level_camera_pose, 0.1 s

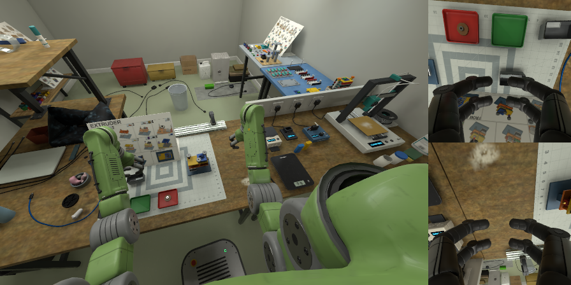R 146 623 488, -1 99 17, -100 0 -8, 30, tips 19 -23 131, 18 23 131, -18 23 130, -18 -23 130. L -388 642 337, 3 100 1, -96 4 -27, 22, tips 18 19 131, 18 -19 131, -18 -19 131, -18 19 131. Base. Camera 785, 0 78 63, 100 0 0
R537656372499599517400500492030t500500500i500500500m500500500r500500500 L403660334503600501404504473022t500500500i500500500m500500500r500500500 B500500500

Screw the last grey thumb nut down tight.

done
